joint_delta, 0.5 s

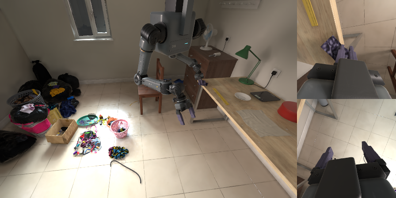R joints -16 8 0 122 -16 -71 21, 445 -249 1013, 57 0 -82, 0 -100 0, 94. L joints -45 -9 54 100 -37 -30 -65, 41 523 827, 31 25 -92, -72 -56 -40, 16. Torso joints 608. Base. Camera 762 -790 1607, -65 47 -60, 59 81 0

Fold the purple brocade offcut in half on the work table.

R500499501500499500500500 L519543528552377360688500 B500500500
